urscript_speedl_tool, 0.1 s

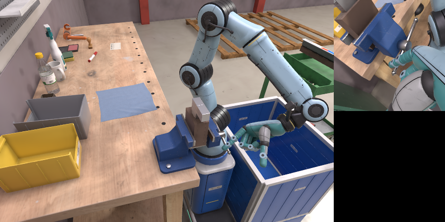R 252 586 478, -52 51 -69, -63 32 71, 80, tips 18 -13 147, 28 127 148, 7 42 86, -10 39 80, -23 40 74. Camera 639, -1 63 78, 100 2 0

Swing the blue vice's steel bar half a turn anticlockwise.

speedl(in_tool([-0.089, 0.073, 0.022, -0.06, -0.03, -0.20]), a=5)
rq_move(80)
set_thumb([0.000, 0.000, 0.000])
set_index([0.000, 0.000, 0.000])
set_middle([0.000, 0.000, 0.000])
set_ring([0.000, 0.000, 0.000])
set_little([0.000, 0.000, 0.000])
